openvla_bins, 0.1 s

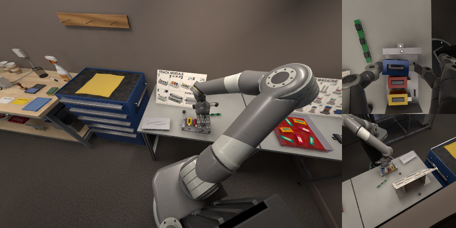R 257 37 861, 34 66 68, -23 75 -61, 68, tips 0 -48 175, 30 99 175, 0 43 178, -30 99 175. Base. Camera 787, 0 -63 -78

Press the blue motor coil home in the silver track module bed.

128 130 130 127 126 126 90 128 128 128 128 128 128 128 128 128 128 128 128 128 128 128
